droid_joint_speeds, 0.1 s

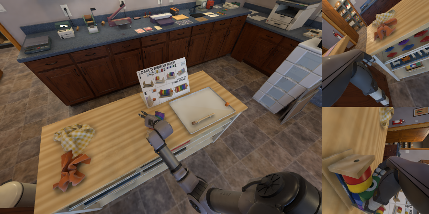R joints 7 -6 101 -15 -56 -54, 563 -300 91, 38 -61 -69, 81 59 -8, 63, tips 16 -7 122, 23 72 126, 5 70 127, -20 145 97, -44 122 86. L joints -34 50 127 19 -50 37, 352 400 64, 0 0 -100, -100 0 0, 96, tips 15 12 123, 26 -105 124, 5 -106 125, -16 -106 122, -40 -102 103. Torso joints 439. Base. Head -42 52. Camera 216 -50 786, 46 -41 -79, -67 -74 0

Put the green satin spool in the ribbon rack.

[-0.02, 0.01, -0.08, -0.01, 0.09, 0.03, 0.49, 0.000, 0.000, 0.000, 0.000, 0.000, 0.000, 0.000, 0.000, 0.000, 0.000, 0.000, 0.000, 0.000, 0.000, 0.000, 0.00, 0.00, 0.00, 0.00, 0.00, 0.00, 0.00, 0.000, 0.000, 0.000, 0.000, 0.000, 0.000, 0.000, 0.000, 0.000, 0.000, 0.000, 0.000, 0.000, 0.000, 0.000, 0.000, 0.000, 0.000, 0.00, 0.00, 0.00]
